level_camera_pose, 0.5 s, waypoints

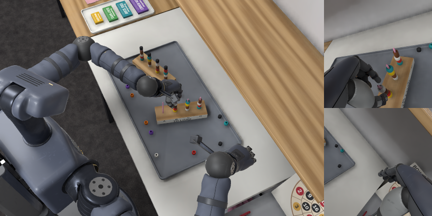R 208 1049 434, 0 100 0, 73 0 68, 96, tips 15 -12 123, 21 106 124, 4 106 125, -13 107 122, -28 104 102. L 46 1197 763, 15 98 -10, -59 1 -81, 13, tips 15 -26 124, 15 -66 126, 6 -42 71, -10 -41 62, -22 -40 56. Camera 1301, 0 85 52, 100 1 0
R552762358500600500573500568096t500500500i500500500m500500500r500500500l500500500 L512799441515598490441501419013t500500500i500500500m500500500r500500500l500500500

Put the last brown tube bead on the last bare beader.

R552762358500600500573500568072i494500500m502437455r502433452l507435475 L512799441515598490441501419014m500499503r500500502l500500502
